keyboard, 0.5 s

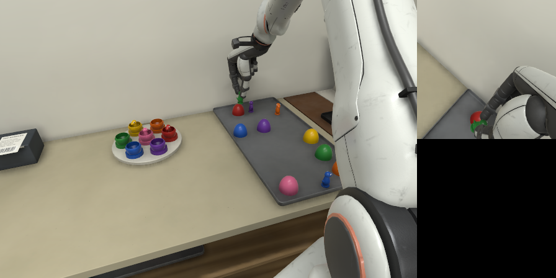R 91 391 901, 0 100 1, -44 -1 90, 1, tips 21 50 177, 23 82 178, 9 63 95, -14 59 84, -30 58 76. Base. Camera 521, -3 55 84, 100 6 0

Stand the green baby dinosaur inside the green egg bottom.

> a22 r14 s7 x1
